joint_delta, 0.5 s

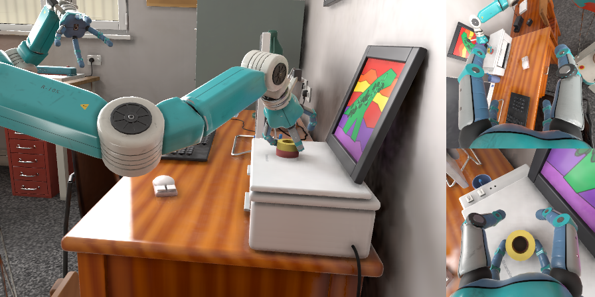R joints 51 57 -12 70 -115 67 -53, 680 -471 182, 69 16 -70, -33 -79 -51, 66, tips 0 -40 123, 41 0 124, 0 39 123, -40 0 123. L joints 67 47 -16 110 -71 82 -107, 420 91 360, -1 -83 -55, -100 3 -2, 126, tips 0 73 123, 73 0 123, 0 -73 123, -73 0 123. Torso joints 305. Camera 5 -1009 384, 63 73 -28, 76 -64 4

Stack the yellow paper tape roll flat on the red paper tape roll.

R509499497493500503499526t500486500i514500499m500514500r488500500
